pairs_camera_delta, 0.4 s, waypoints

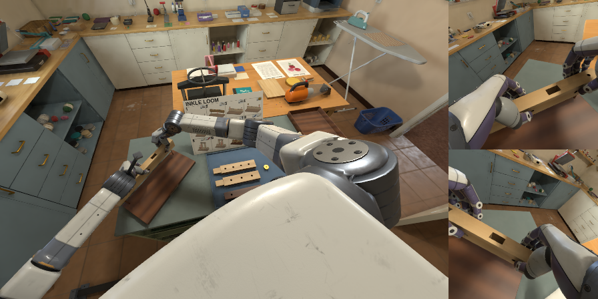R -305 -8 765, -7 68 73, -88 -38 27, 24, tips 15 25 124, 21 65 125, 4 65 125, -12 65 122, -28 64 109. L -371 92 700, 22 19 96, 85 43 -29, 24, tips 15 -26 125, 21 -65 125, 4 -65 125, -12 -64 121, -28 -63 110. Base. Camera 1610, 0 -56 -83

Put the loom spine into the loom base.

R: position x=+0 y=+7 z=+7 rotation rx=+0.0 ry=+0.1 rz=+0.3 grip=-15 thumb thumb_x=+3 thumb_y=+31 thumb_z=-11 index index_x=+0 index_y=-15 index_z=-5 middle middle_x=+0 middle_y=-8 middle_z=-3 ring ring_x=+0 ring_y=-4 ring_z=-1 little little_x=+0 little_y=-2 little_z=+0 | L: position x=+0 y=+5 z=+6 rotation rx=+0.1 ry=+0.0 rz=-0.2 grip=-15 thumb thumb_x=+2 thumb_y=-31 thumb_z=-11 index index_x=-1 index_y=+16 index_z=-5 middle middle_x=+1 middle_y=+9 middle_z=-3 ring ring_x=+0 ring_y=+5 ring_z=-1 little little_x=+0 little_y=+3 little_z=+0 | base forward=+0 left=+0 turn_left=+0.0
